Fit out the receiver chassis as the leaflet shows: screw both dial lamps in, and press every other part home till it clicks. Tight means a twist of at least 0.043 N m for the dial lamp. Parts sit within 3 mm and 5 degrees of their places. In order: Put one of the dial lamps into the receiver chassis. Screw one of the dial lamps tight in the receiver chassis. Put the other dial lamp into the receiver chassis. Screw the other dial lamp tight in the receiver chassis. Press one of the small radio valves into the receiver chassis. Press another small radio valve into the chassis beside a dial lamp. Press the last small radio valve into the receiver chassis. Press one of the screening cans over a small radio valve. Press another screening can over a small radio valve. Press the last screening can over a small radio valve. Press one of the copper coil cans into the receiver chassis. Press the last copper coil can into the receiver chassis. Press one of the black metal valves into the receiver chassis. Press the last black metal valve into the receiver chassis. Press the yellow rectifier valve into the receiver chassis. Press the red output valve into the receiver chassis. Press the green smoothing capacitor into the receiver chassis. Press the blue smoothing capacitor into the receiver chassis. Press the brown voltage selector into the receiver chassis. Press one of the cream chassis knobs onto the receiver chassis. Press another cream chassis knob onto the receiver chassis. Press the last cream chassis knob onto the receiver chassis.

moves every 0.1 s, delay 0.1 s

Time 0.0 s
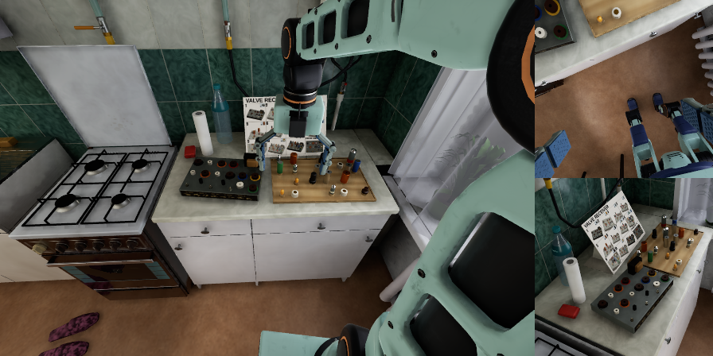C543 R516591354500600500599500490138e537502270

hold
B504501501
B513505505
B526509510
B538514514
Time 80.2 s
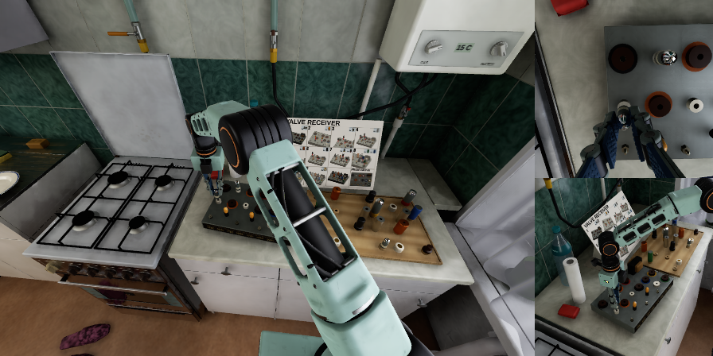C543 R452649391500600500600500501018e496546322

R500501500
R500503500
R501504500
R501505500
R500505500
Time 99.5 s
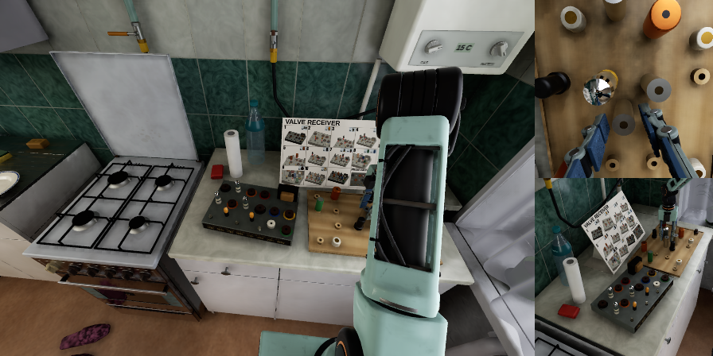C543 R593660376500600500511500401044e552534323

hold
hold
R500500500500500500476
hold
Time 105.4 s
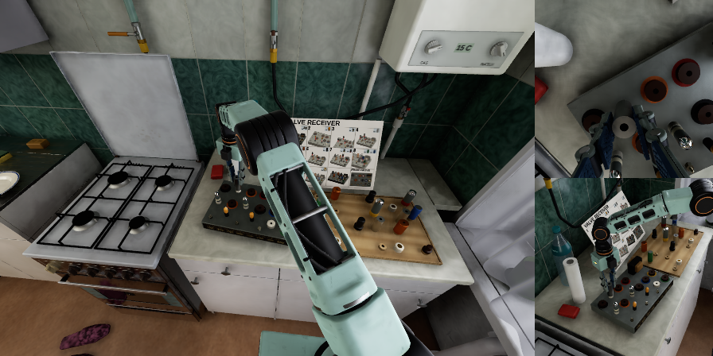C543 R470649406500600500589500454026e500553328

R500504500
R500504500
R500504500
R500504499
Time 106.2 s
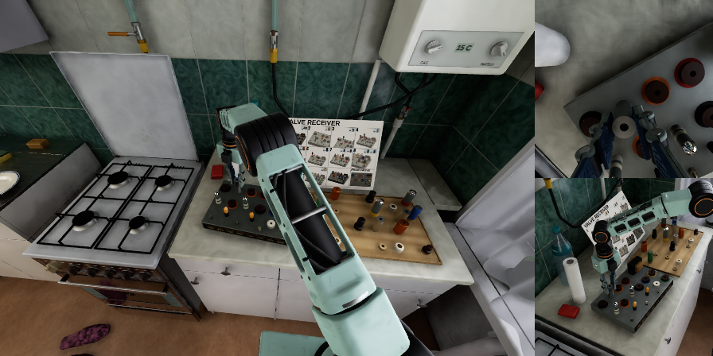C543 R470652406500600500589500454026e500554329

R500505500
hold
R500506500
R500506500499500500500
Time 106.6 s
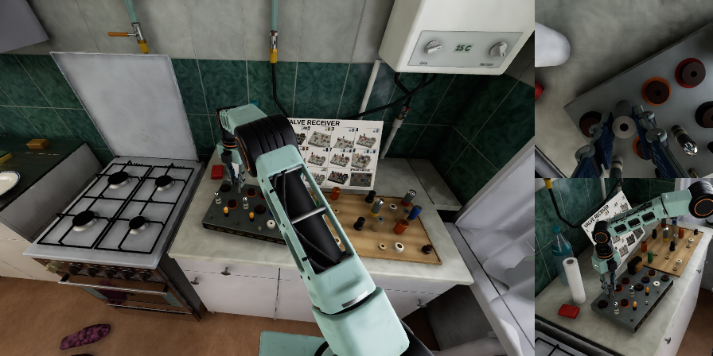C543 R470652407500600500589500454026e500554329

hold
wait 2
R500501501500500500500
hold
hold
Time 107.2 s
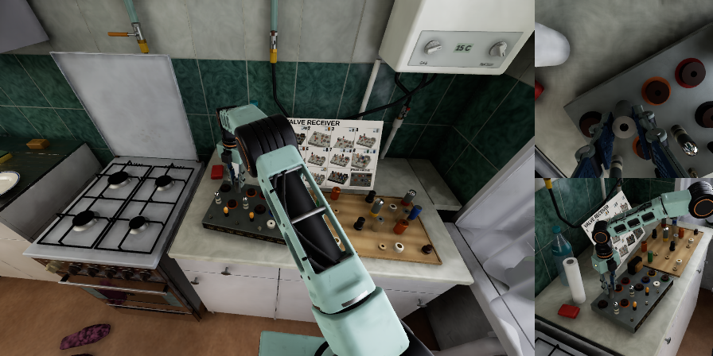C543 R470652406500600500589500454026e500554329

hold
hold
R500501501500500500514
R500501501500500500511
hold
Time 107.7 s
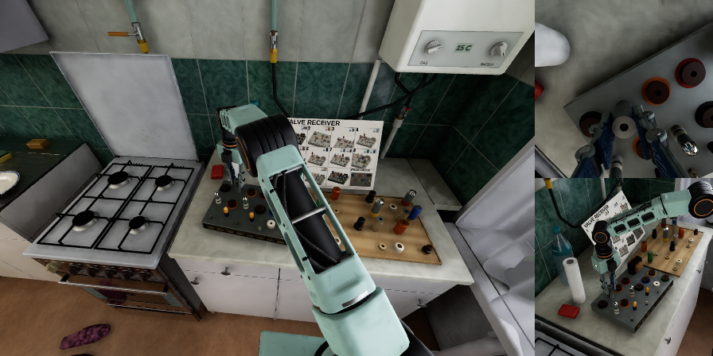C543 R470652406500600500589500454032e500554329

hold
hold
hold
R499488500
R500475499
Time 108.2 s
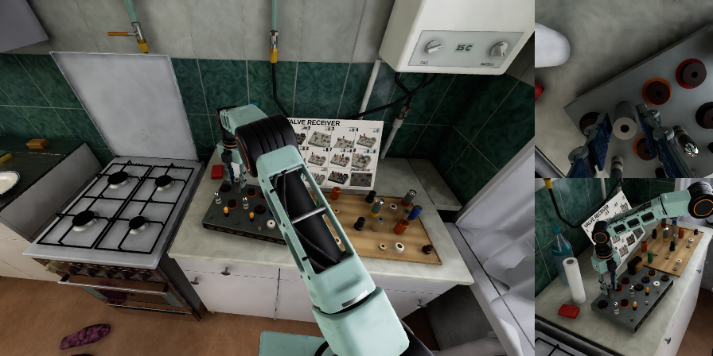C543 R470652406500600500589500454038e500554329

R504464498
R512462497500501500506
R529469493
R546481486499501500500
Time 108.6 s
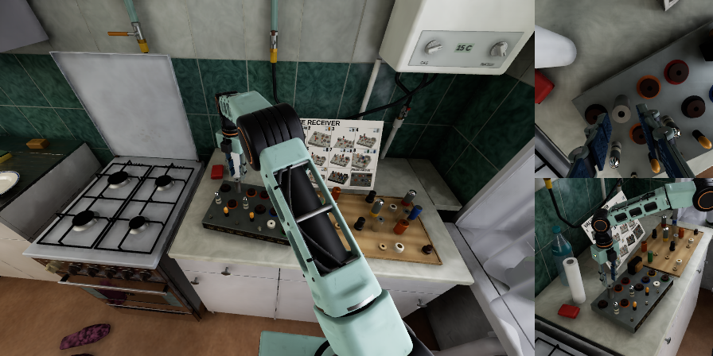C543 R472638406500600500589500454039e502547326

R555490482499502500500
R556497481
R555502482500501500500
R556504482500501499500
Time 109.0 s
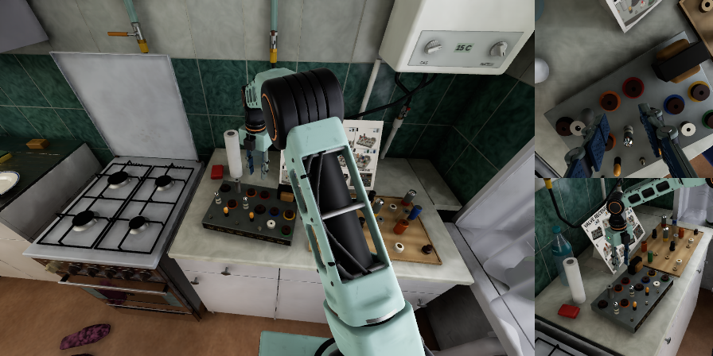C543 R494633399500600500588500452044e513532319

R556504483499502499500
R554505484
R554506484499501500500
R554506483500501500500
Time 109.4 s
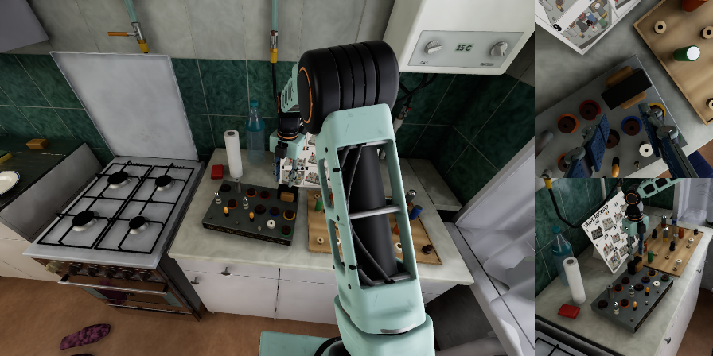C543 R522636390500600500587500450044e526523313

R556506482500502499500
R556506481
R556507482
R557507483500502500500
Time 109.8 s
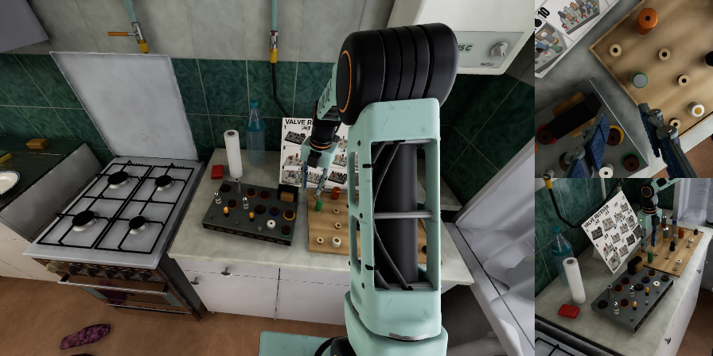C543 R546638382500600500586500449044e536519310

R556506484
R557506484
R556506483499502499500
R555507481
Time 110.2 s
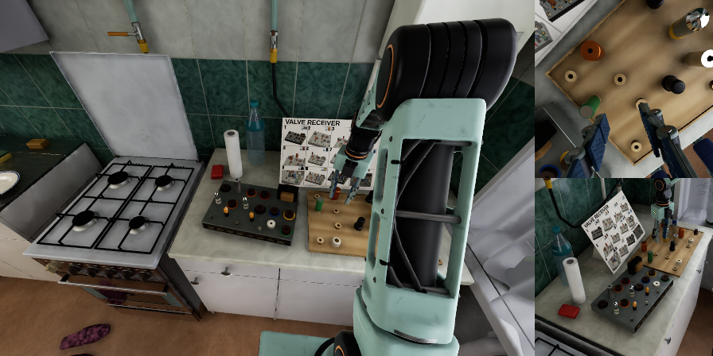C543 R571641375500600500585500447044e546519309

R554507482500501500500
R553508483500501500500
R544510487500502499500
R533512491500502499500
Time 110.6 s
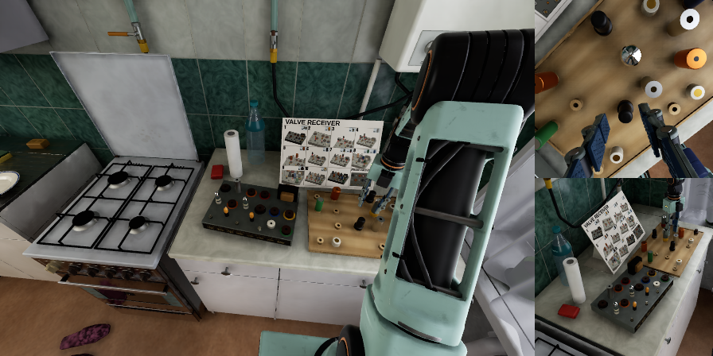C543 R591644368499600500584500445044e554521309

R520512494
R511512496
R503507499
hold
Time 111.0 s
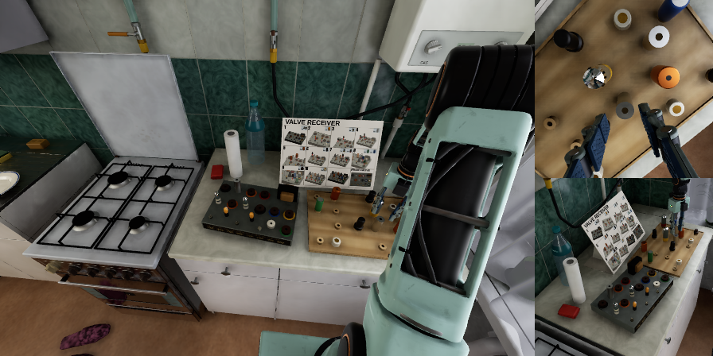C543 R602650365500600499583500444044e560525311

hold
hold
R500509500
R500519499
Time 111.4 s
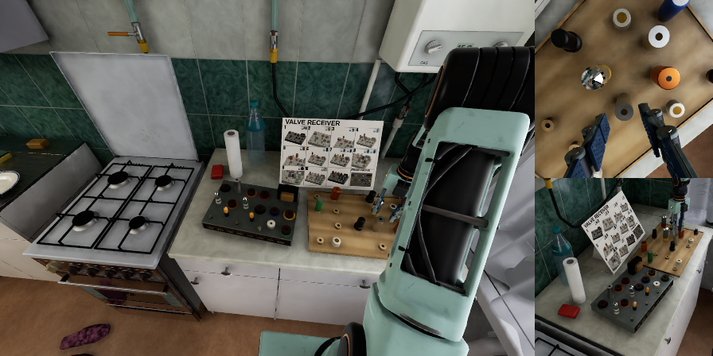C543 R602650365500600500583500444044e561525312

R499523499
R500521500
R500515500
R500509500
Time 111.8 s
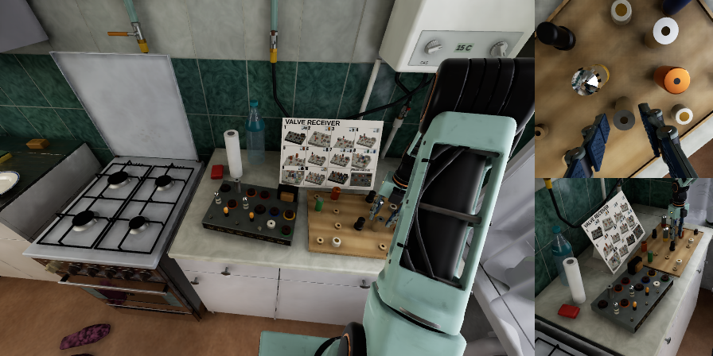C543 R602659365500600499583500444044e562528315

R500504500
R500501500
hold
R500500500500501500476
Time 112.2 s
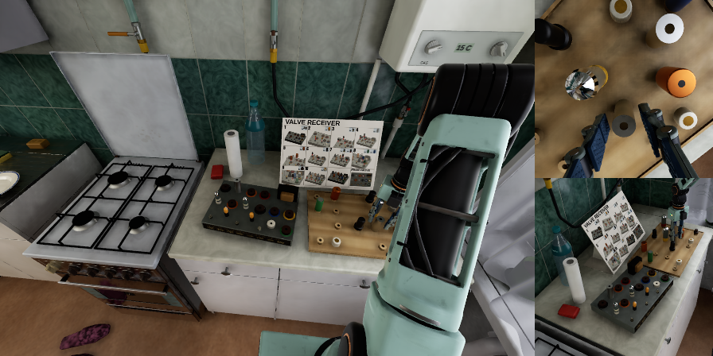C543 R602661365500600500583500444044e563530316

hold
hold
hold
hold
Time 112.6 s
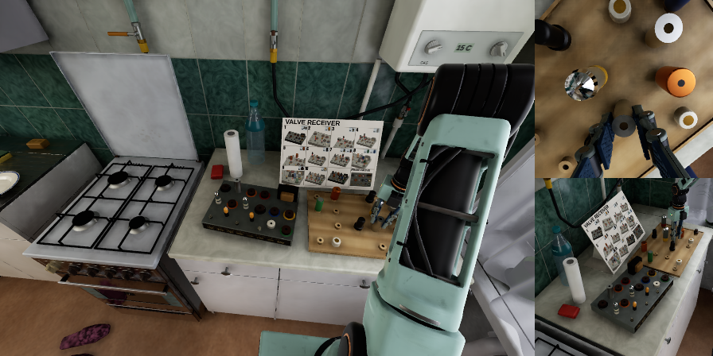C543 R602661365500600500582500443027e563530316

hold
R500500500500500500492
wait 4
R499490500
R498479501500499500500
R496468501500498500500
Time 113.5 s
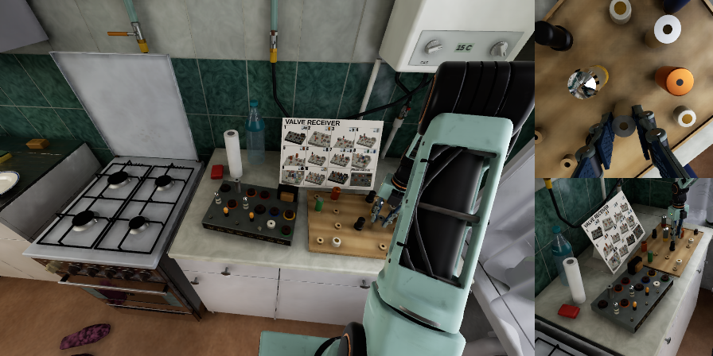C543 R601657365500600500583500444026e562527314

R492462501500497500500
R479458504500496500500
R465458507499495500500
R453466509499494500500
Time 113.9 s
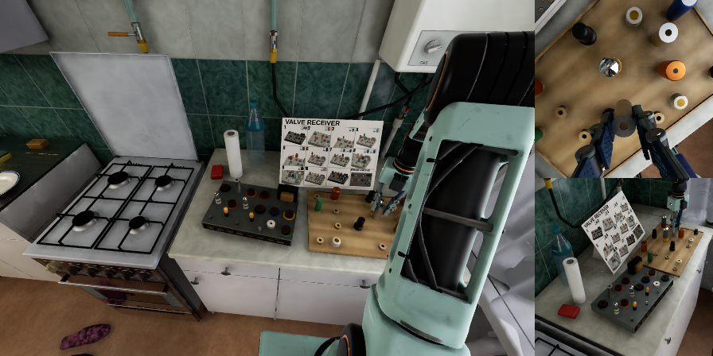C543 R592639367500600500586500449026e554518306

R446478510499494501500
R442488510500494501500
R441493510500494500500
R440496509500494500500
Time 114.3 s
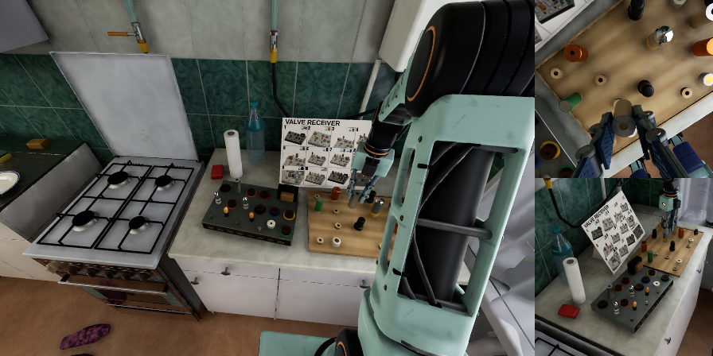C543 R571632371500600500590500456026e546515302

R440498509500494501500
R439498510500494501500
R439499510500494501500
R439500510500494500500
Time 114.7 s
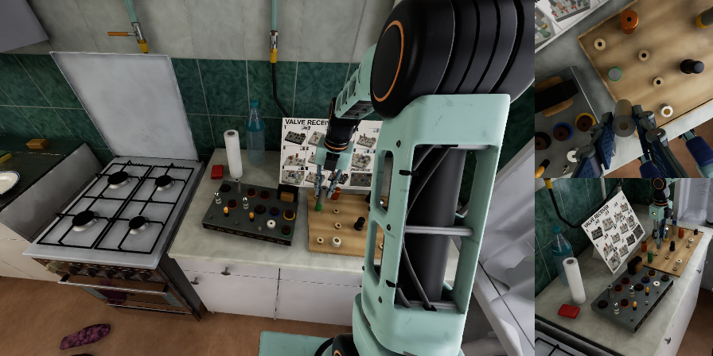C543 R541631375500600500594500465026e535514302

R440501511500494500500
R440501511500494501500
R439501511500494501500e475509509
R438500511500494501500
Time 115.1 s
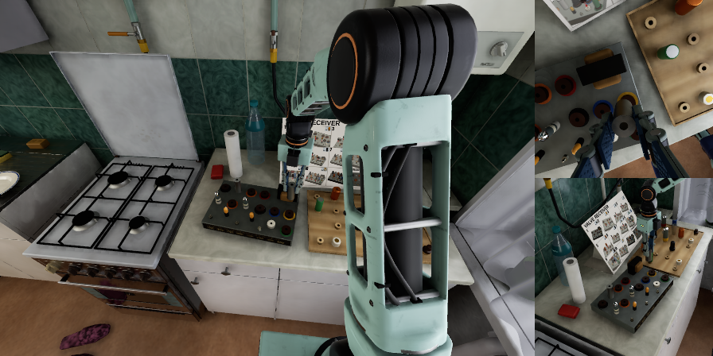C543 R518632379500600499596500473026e528516304

R438499510500494500500
R440499509501494500500
R441499509501494501500
R440499510500493501500
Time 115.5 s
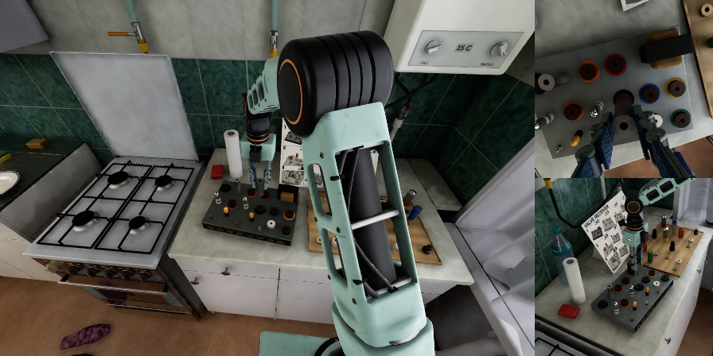C543 R491631384501600500598499482026e516521309

R441499511500494501500
R442499511501494501500
R445500511501494500500
R454504509500494500500
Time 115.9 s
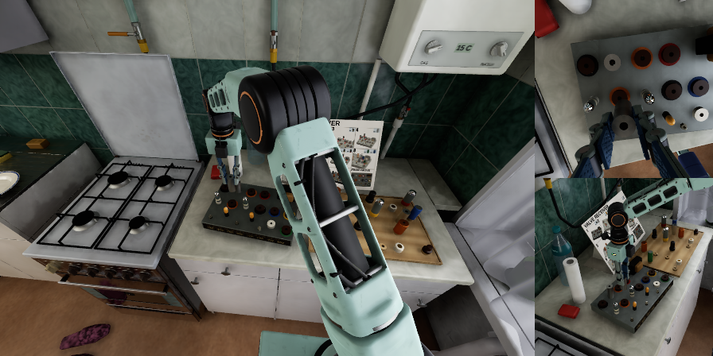C543 R465631388500600499600499491026e505531314

R465509506500494501500
R479511504501495501500
R491511502501496501500
R497507500
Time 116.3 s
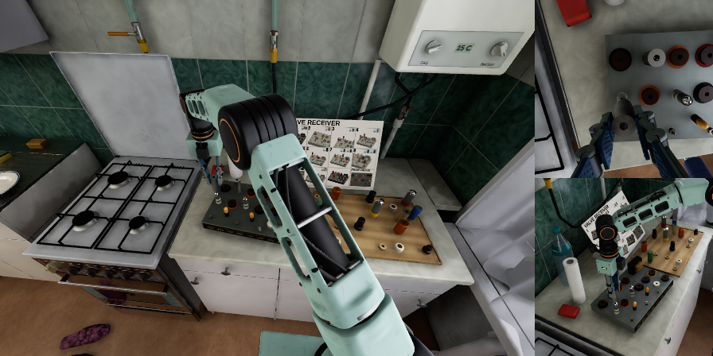C543 R452635391500600500600500500026e497542319

hold
hold
R501502500
R500506499
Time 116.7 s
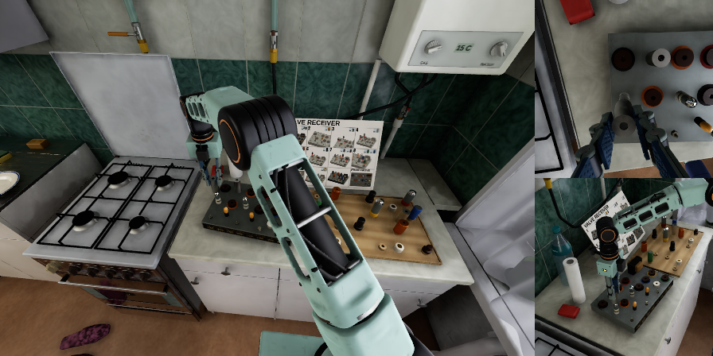C543 R452636391500600500600500501026e497542319

R500513499
R500518499
R500521500
R500520500
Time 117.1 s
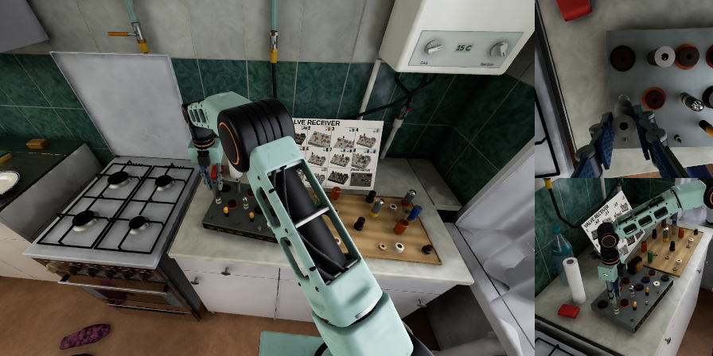C543 R452642391500600500600500500026e496543320

R500516499
R500510499
R500504500
hold
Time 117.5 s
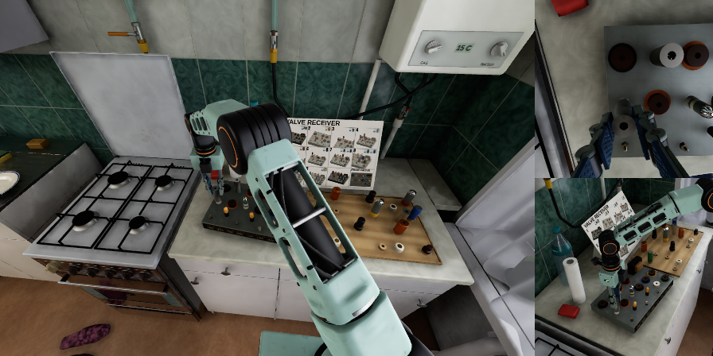C543 R452648390500600500600500500026e495546321

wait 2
R500501500
R500503500
R500504500
R500504500
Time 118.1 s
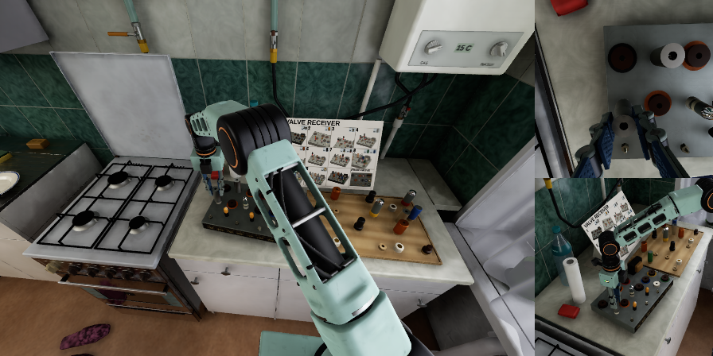C543 R452649390500600500600500500026e495546321

R500504500
R500504500
R500504500
R500504500
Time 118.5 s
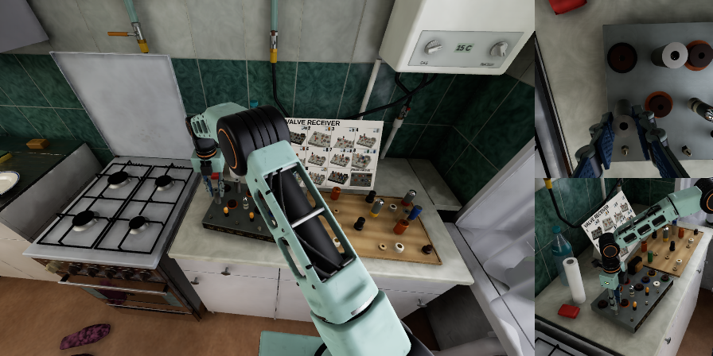C543 R452651390500600500600500500026e495547322

R500504500
R500504500
R500504500
R500504499
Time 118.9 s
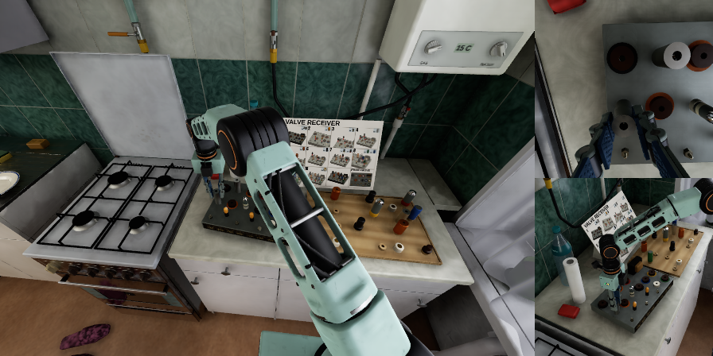C543 R452652391500600500600500500026e495548322

hold
R500505499
R500506499
R500506499499500499500
hold
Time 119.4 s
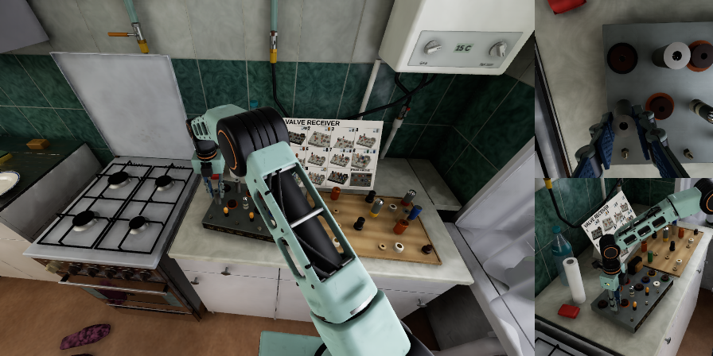C543 R452652391500600500600500501026e494548322

hold
R500501501500500500500
hold
hold
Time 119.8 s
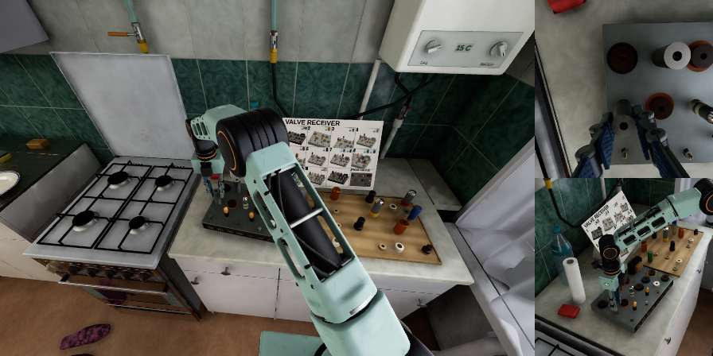C543 R452652391501600500600499501026e494548322

hold
hold
R500501500500500500514
R500501500500500500511
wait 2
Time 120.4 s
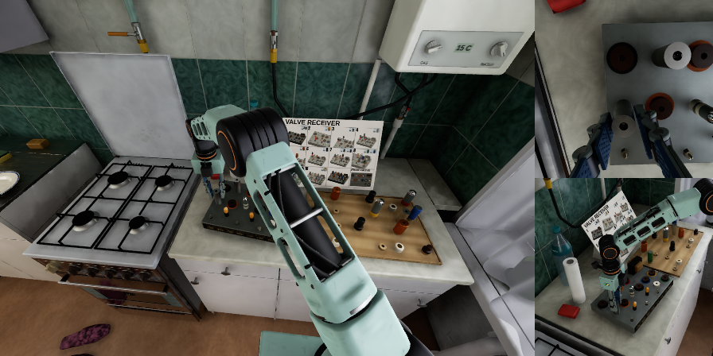C543 R452652391501600500600499501036e495548322

hold
hold
R499488501
R499475501
R502464500500502500500
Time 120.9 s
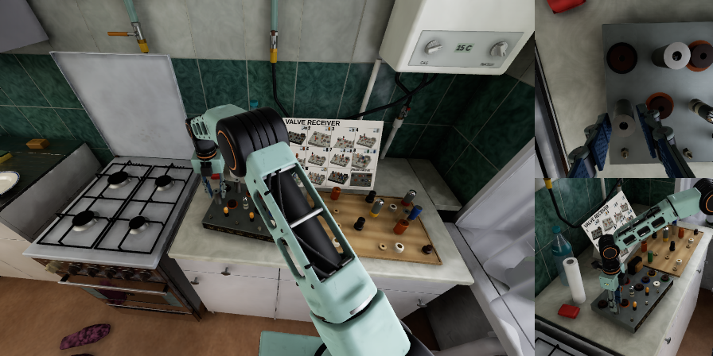C544 R452650391501600500600499501038e495547322

R509460500500503500506
R528463498500505500500
R549471494500506500500
R562482493499507500500
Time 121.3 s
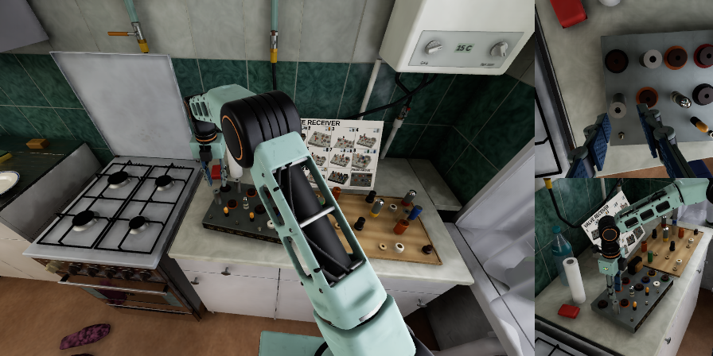C543 R460633390500600501600500495044e503533316

R565491494499507500500
R565498494499507499500
R566501493499507499500
R566504493500507500500
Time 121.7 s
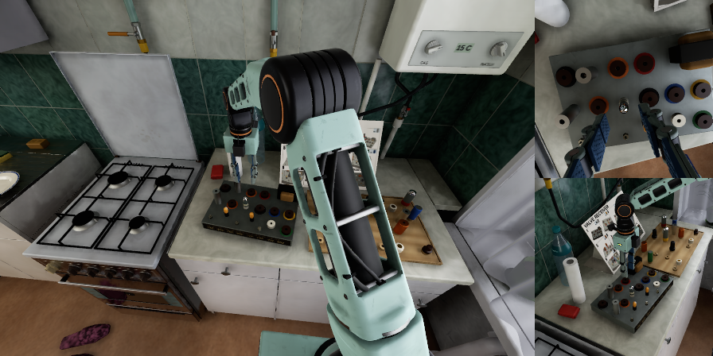C543 R489629387500600500599500484044e516523310

R565507494500506500500
R566507495499506499500
R566506495499507499500
R566505494500507500500
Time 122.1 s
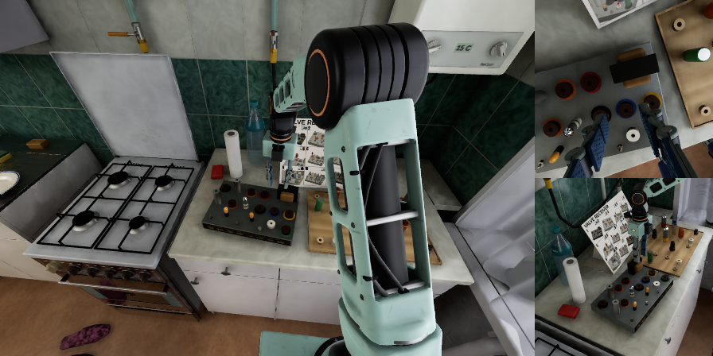C543 R514632385500600500597500476044e525519309

R565506494500507500500
R565507495500507499500
R564508495500507499500
R565507493500507499500
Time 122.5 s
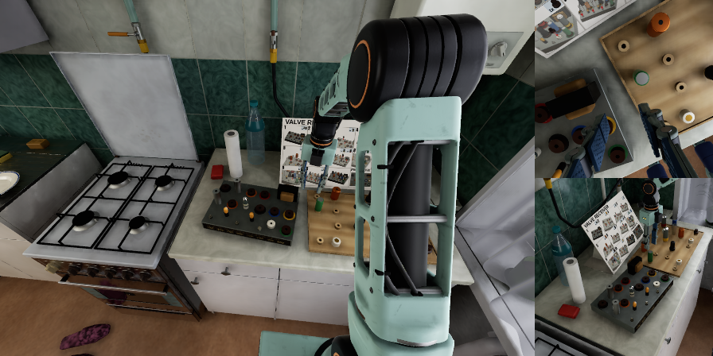C543 R546635382500600500593500464044e538518308

R566506493500507500500
R565505494500507500500
R566505494500506499500
R566504493500506499500
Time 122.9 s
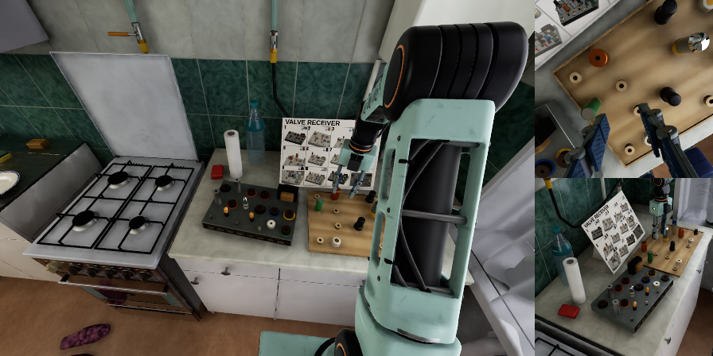C543 R571637380500600500590500456044e546520310

R565504492500507500500
R565505493500507500500
R564508494500507499500
R561511495500507499500
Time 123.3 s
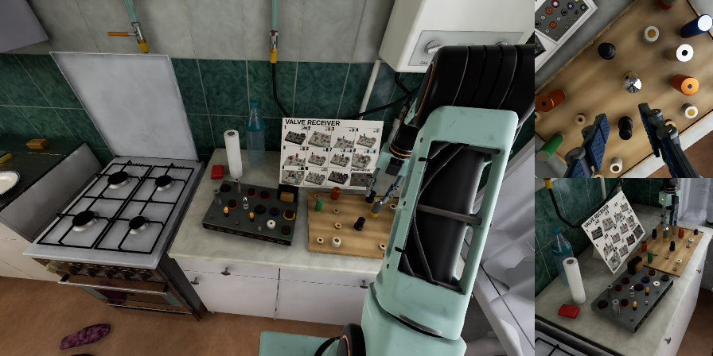C543 R604640376499600500584500446044e563527314

R555512495500507500500
R545514496501507499500
R533516496501506499500
R517515498501505499500
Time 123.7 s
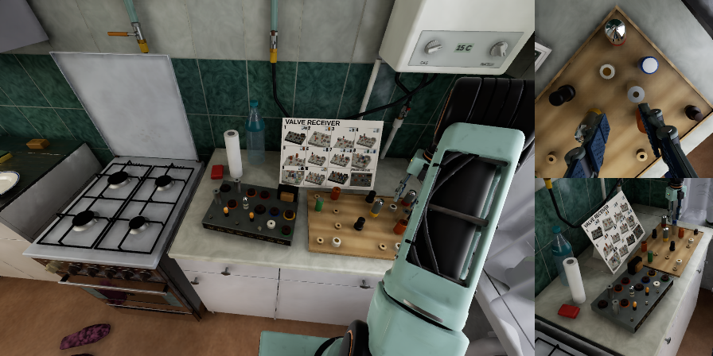C543 R624645374499600499579500438044e572535316

R508513499500504499500
R502507500
R500502500
hold
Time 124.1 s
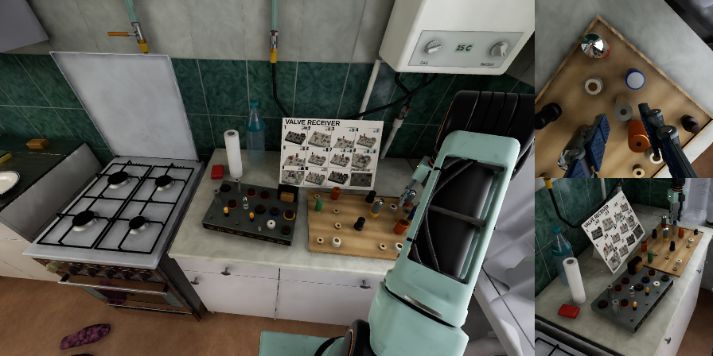C543 R629650373500600500575500434044e575539318

R500500500
R500501501
R500510500
R500518499
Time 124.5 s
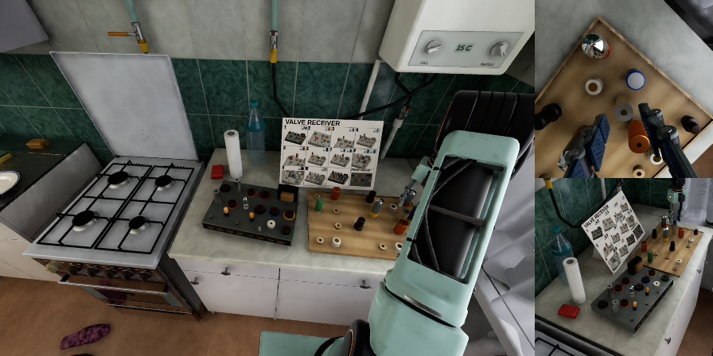C543 R629650374500600500575500434044e575539318

R500523499
R500521500
R499516500
R499510500
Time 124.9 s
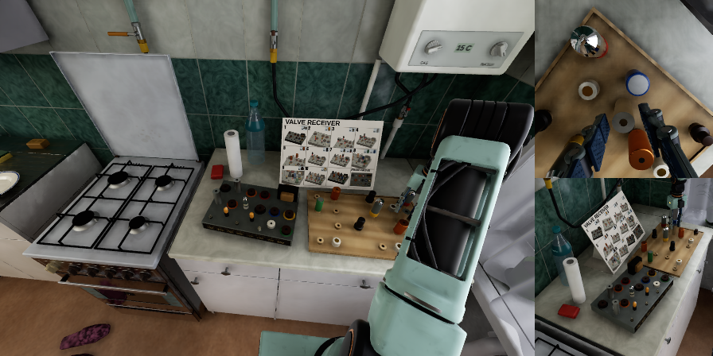C543 R629660373500600499575500434044e577543320

hold
R500501500
R500500500500501500476
hold
